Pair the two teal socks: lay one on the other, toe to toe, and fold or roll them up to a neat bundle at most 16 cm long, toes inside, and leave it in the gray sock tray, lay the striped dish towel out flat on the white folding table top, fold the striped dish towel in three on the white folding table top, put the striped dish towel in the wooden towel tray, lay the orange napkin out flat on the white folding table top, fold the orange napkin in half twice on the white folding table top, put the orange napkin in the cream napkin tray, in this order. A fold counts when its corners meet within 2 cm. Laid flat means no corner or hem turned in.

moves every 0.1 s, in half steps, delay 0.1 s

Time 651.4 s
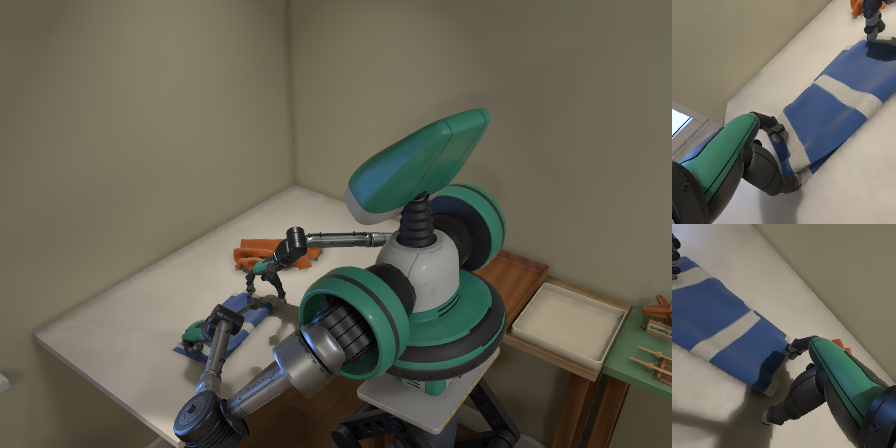C531 R450761585504600500411504545092t515494624i524600625m506600625r490540566l479539559e555716587 L417766530494600506574508433060t515491624i523416626m507415625r490460566l479461560e442711426

R494502542502478494500
R494500542502478494500
R495500533503480492500
R498502522503482495500
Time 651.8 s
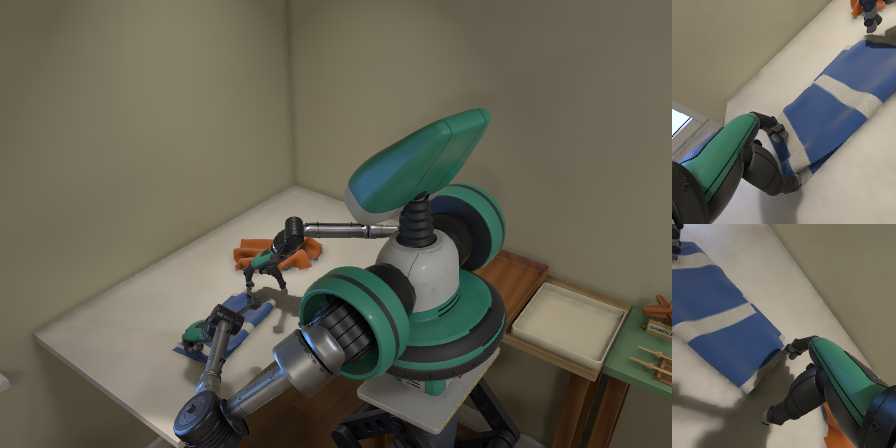C531 R449761594509600502405508530092t515494624i524600625m506600625r490540566l479539559e553712589 L417766530494600506574508433060t515491624i523416626m507415625r490460566l479461560e442711426

R499510509502488497500
R501516503
R498518499
R500518500
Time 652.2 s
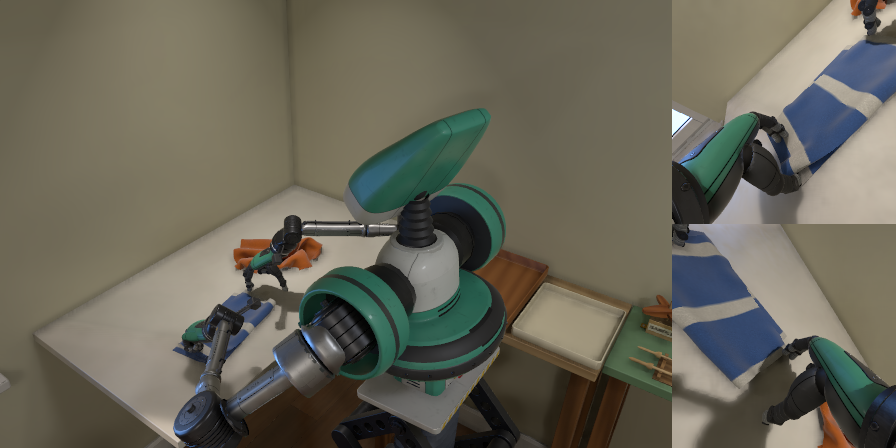C531 R449764595511599504403510523092t515494624i524600625m506600625r490540566l479539559e552712589 L417766530494600506574508433060t515491624i523416626m507415625r490460566l479461560e442711426

R500510500
hold
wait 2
R500502500
hold
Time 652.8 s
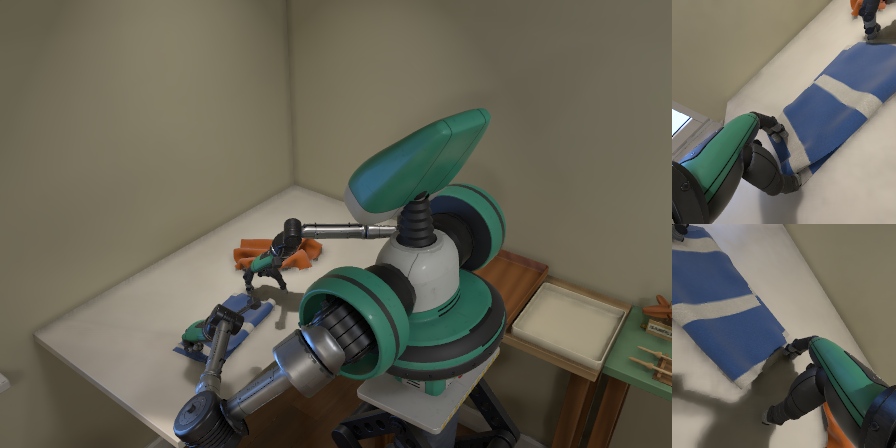C531 R449765595511599504403510523092t515494624i524600625m506600625r490540566l479539559e552712589 L417766530494600506574508433060t515491624i523416626m507415625r490460566l479461560e442711426

R500504500
hold
R501504498 Lt501500500
Ri500500501 Lt501500500
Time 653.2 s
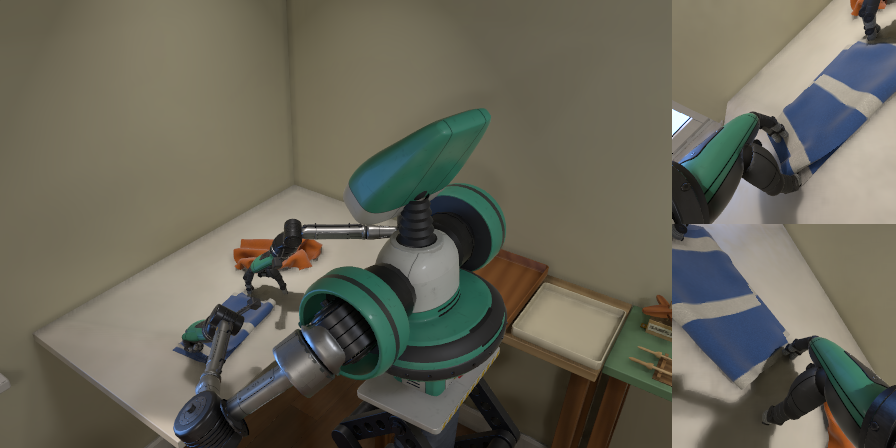C531 R449766595511599505403510523092t515494624i524600625m506600625r490540566l479539559e552712589 L417766530494600506574508433060t515491624i523416626m507415625r490460566l479461560e442711426

R502504501 Lt501500500
Lt501500500
Ri501499500 Lt500501500
hold
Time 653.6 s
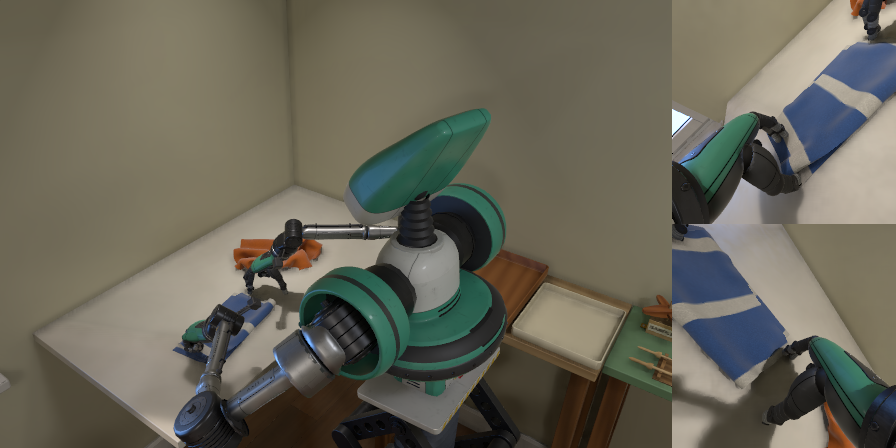C531 R449766595510599505403509523092t515494624i524600626m506600625r490540566l479539559e552713589 L417766530494600506574508433060t515491624i523416626m507415625r490460566l479461560e442711426

hold
R500504500
R494504501i500499500
R491504503
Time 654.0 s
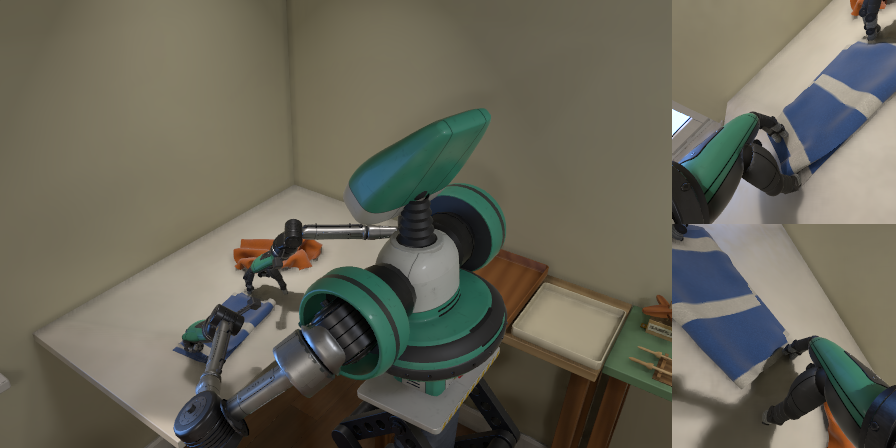C531 R449766596510599505403509523091t515494624i524599626m506600625r490540566l479539559e552713589 L417766530494600506574508433060t515491624i523416626m507415625r490460566l479461560e442711426

R488504504
R488504504
R488504504i500502499
R488504504i500503499
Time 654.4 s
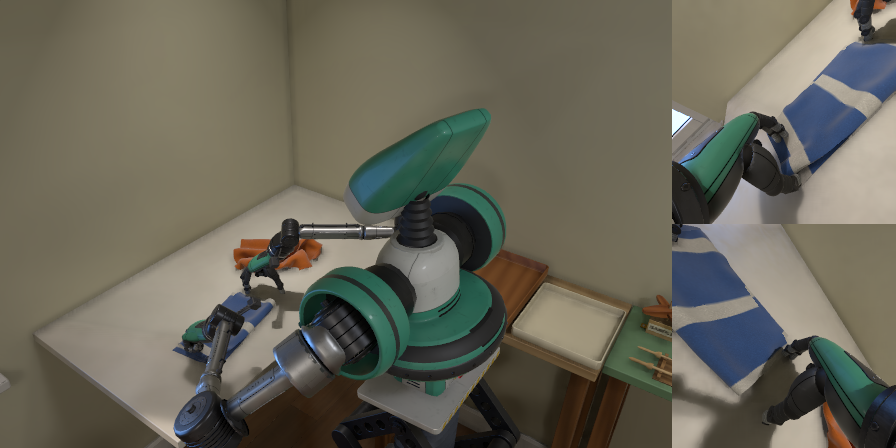C531 R446766596511599504403509523090t515494624i524598626m506600625r490540566l479539559e550712588 L417766530494600506574508433060t515491624i523416626m507415625r490460566l479461560e442711426

R490504505
R490504505
R487504506i500502500
R487504506i500502500
